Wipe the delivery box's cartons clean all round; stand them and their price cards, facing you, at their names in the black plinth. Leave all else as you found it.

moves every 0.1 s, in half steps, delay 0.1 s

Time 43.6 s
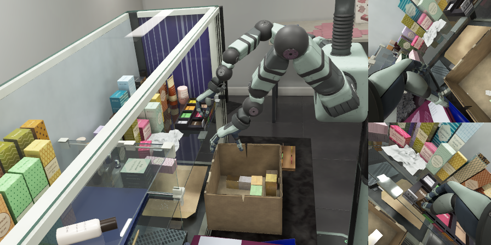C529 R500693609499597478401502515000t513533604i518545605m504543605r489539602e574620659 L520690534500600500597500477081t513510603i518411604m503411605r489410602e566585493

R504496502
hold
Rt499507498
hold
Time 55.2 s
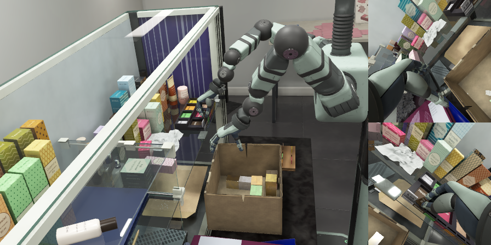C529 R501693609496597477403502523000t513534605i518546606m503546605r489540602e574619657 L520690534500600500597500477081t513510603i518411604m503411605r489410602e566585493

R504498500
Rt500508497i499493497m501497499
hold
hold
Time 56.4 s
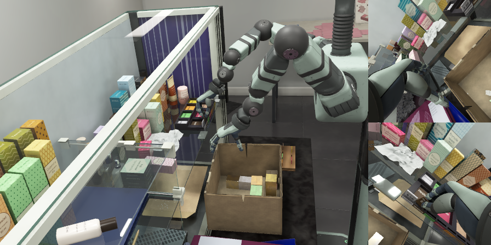C529 R500693609496597477403502522000t513534604i518545605m504546605r489540602e574619657 L520690534500600500597500477081t513510603i518411604m503411605r489410602e566585493

R498502502
hold
R500500500
R500500500
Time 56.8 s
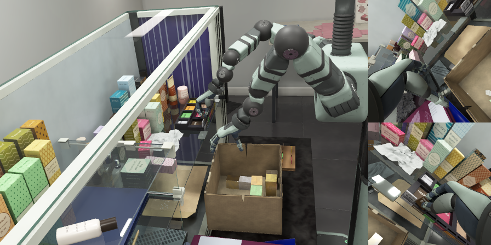C529 R500693609496597477403502522000t513534604i518545605m504546605r489540602e573619657 L520690534500600500597500477081t513510603i518411604m503411605r489410602e566585493

R500500502
R500498502
R500498500
hold
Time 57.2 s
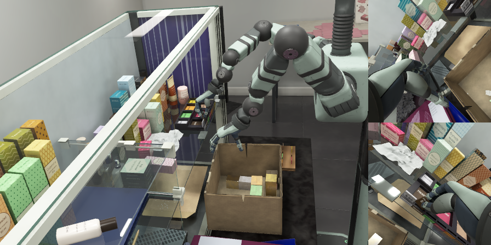C529 R499694609496597477403502523000t513534604i518545605m504546605r489540602e573620657 L520690534500600500597500477081t513510603i518411604m503411605r489410602e566585493

hold
hold
R504498500500500504500
R506500500500500506500
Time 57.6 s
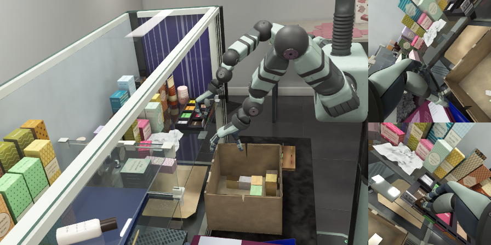C529 R499694609496597477403501522000t513534604i518545605m504546605r489540602e573620657 L520690534500600500597500477081t513510603i518411604m503411605r489410602e566585493

R508500501503502510500
R508502501503502512500
R508502501503502510500
R508502503502502506500
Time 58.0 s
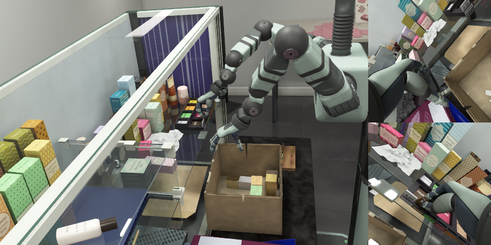C529 R500694609488597479403493524000t513534604i518545605m504546605r489540602e574620658 L520690534500600500597500477081t513510603i518411604m503411605r489410602e566585493

R507500508500502506500
R507498508
R506498506500500502500
R504500504502500502500
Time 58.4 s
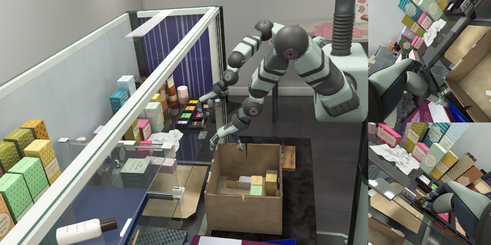C529 R501694611485597480404490524000t513534604i518545605m504546605r489540602e575620660 L520690534500600500597500477081t513510603i518411604m503411605r489410602e566585493

hold
hold
hold
R504498502
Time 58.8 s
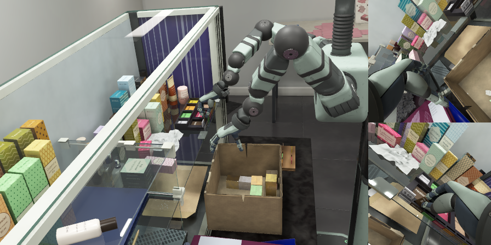C529 R501694611485597481404490524000t513534604i518545605m504546605r489540602e575620660 L520690534500600500597500477081t513510603i518411604m503411605r489410602e566585493

hold
R502498502
R502500500504498500500
R502500498510494499500
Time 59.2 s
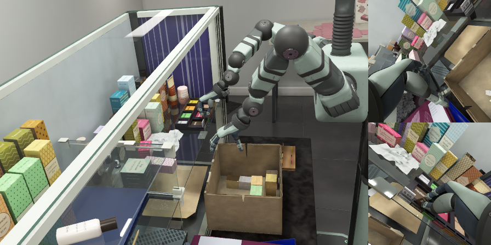C529 R501694611485597482403490524000t513534604i518545605m504546605r489540602e575620659 L520690534500600500597500477081t513510603i518411604m503411605r489410602e566585493

R502500494518494497500
R501500490524496496500
R499502490524498496500
R499504490520502497500
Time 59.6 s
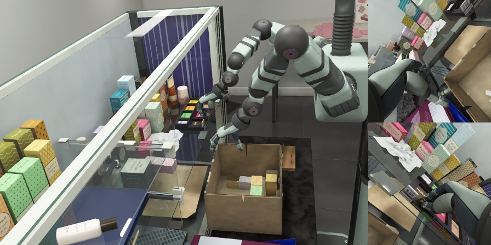C529 R501695610488599496402489519000t513534604i518545605m504546605r489540602e571617651 L520690534500600500597500477081t513510603i518411604m503411605r489410602e566585493

R502504494512504497500
R502506498504506500500
R502508500t502509497i499494498
R504506502498502500500
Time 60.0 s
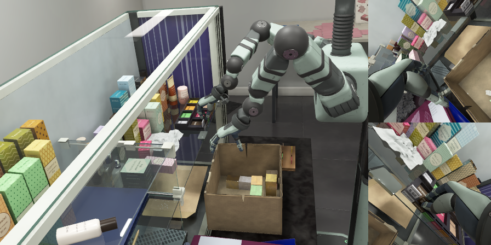C529 R501697609489599502403489522000t513534604i518545605m504546605r489540602e569617646 L520690534500600500597500477081t513510603i518411604m503411605r489410602e566585493

R502502502498502500500
hold
hold
Rt501505498i500497499m500498499
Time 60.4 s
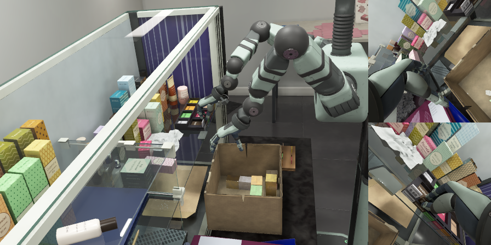C529 R501697609489599501403489522000t513533605i517546606m504546605r489540602e569617647 L520690534500600500597500477081t513510603i518411604m503411605r489410602e566585493

Rt500501500i500499500m500499500
Rt500499500i500501500m500501500r500501500
R504500500
Rt500499500i500501500m500501500r500502500
Ri500501500m500502500r500502500
Rt500496500i500504500m500504500r500505500
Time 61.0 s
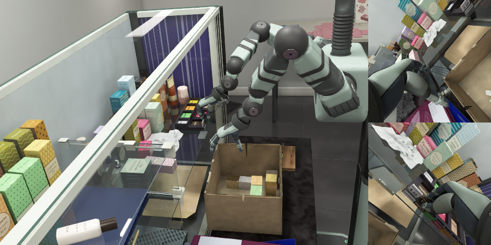C529 R501697609489599501403489522003t513532605i517547606m504547605r489542602e569617647 L520690534500600500597500477081t513510603i518411604m503411605r489410602e566585493

Rt500493500i500507500m500507500r500510500
Rr500512500
Rr500508500
Rr500505500
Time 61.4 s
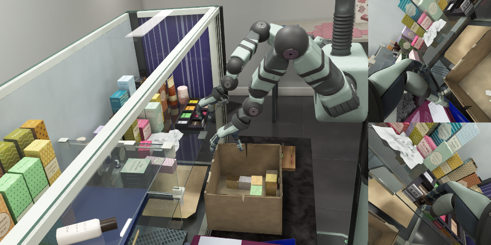C529 R501697609489599501403489522015t513525605i517553606m504554605r489553602e569617647 L520690534500600500597500477081t513510603i518411604m503411605r489410602e566585493

hold
R502496502
R502488502
R506480500
R512470497
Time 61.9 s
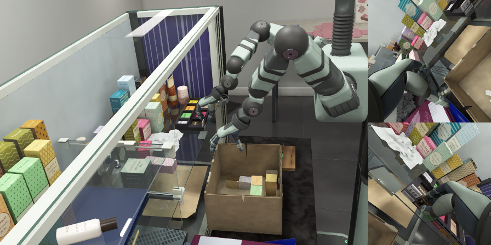C529 R501696609489599501403489522016t513525605i517554606m504554605r489555602e569616647 L520690534500600500597500477081t513510603i518411604m503411605r489410602e566585493

R526464496
R546464493e513478509
R565470489e515478509
R581484490e515478507
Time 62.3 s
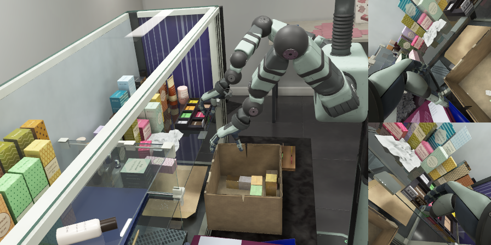C529 R508688607489599501403489522016t513525605i517554606m504554605r489555602e573610648 L520690534500600500597500477081t513510603i518411604m503411605r489410602e566585493

R588500496500500498500e513484509
R581520512
R570540529500500496500e511496517
R559558546500500494500e512506529
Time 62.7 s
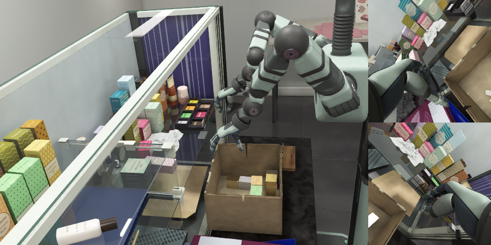C529 R526690608490599501403490522016t513525605i517554606m504554605r489555602e575608651 L520690534500600500597501477081t513510603i518411604m503411605r489410602e566585493

R554568556500500494500e511528547
R553572560500500494500e512548557
R551572560500500494500e519556565
R551572560500500494500
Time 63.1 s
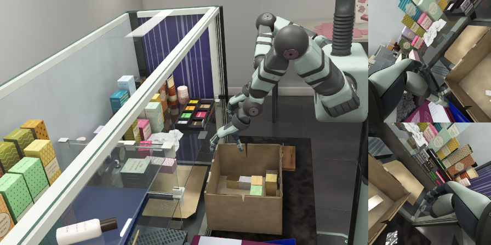C529 R537706620494600501403494522016t513525605i517554606m504554605r489555602e579617663 L520690534500600500597500477081t513510603i518411604m503411605r489410602e566585493

R552574558500500494500
R554572554500500494500
R558570548
R565568537500500498500
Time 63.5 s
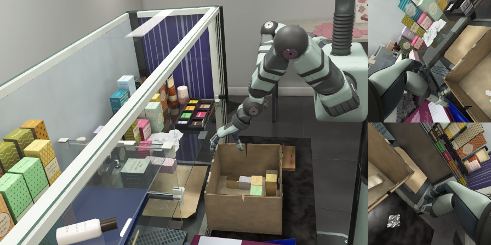C529 R549722633499600501403499522016t513525605i517554606m504554605r489555602e590630678 L520690535500600500597500477081t513510603i518411604m503411605r489410602e565585493

R570562523498500498500e574564555
R565550509e571558543
R560542500500498500500e571560533
R556536494500498500500e572562527
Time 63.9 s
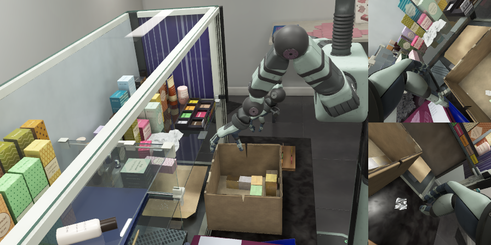C529 R563735637500600500403500523016t513525605i517554606m504554605r489555602e605644688 L520690535500600500597500477081t513510603i518411604m503411605r489410602e566585493

R552532496e559560516
R546530497e542558505
R546530499e530564496
R550534498e517568487
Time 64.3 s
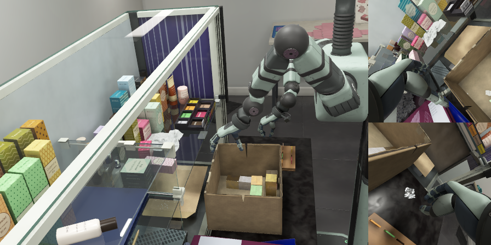C529 R575743636501600499403501522016t513525605i517554606m504554605r489555602e616657689 L520690535500600500597500477081t513510603i518411604m503411605r489410602e565585493

R558544498502500502500e509574481
R560552498
R550556498
R534556498
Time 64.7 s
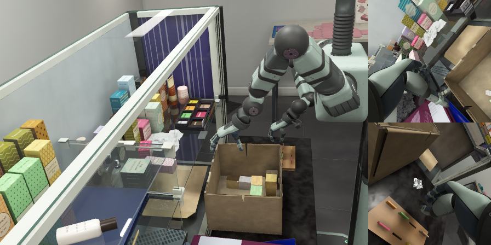C529 R587753636501600500403501522016t513525605i517554606m504554605r489555602e617672684 L520690535500600500597500477081t513510603i518411604m503411605r489410602e565585493

R518552499
R506540498
R502528500
R502516500
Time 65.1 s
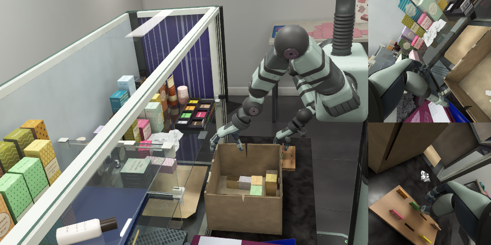C529 R590764636500600500403500523016t513525605i517554606m504554605r489555602e616677681 L520690535500600500597500477081t513510603i518411604m503411605r489410602e565585493

hold
R502500498
hold
hold
hold
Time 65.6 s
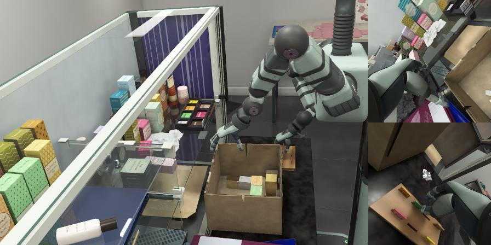C529 R590766636500600500403500523016t513525605i517554606m504554605r489555602e615677681 L520690535500600500597500477081t513510603i518411604m503411605r489410602e565585493

hold
R500498498
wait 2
R502508496
R502518496
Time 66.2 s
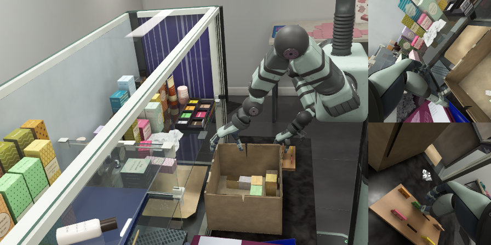C529 R590766636500600500403500523016t513525605i517554606m504554605r489555602e615678681 L520690535500600500597500477081t513510603i518411604m503411605r489410602e565585493

R502526498
R502530500
R502524500
R502516500
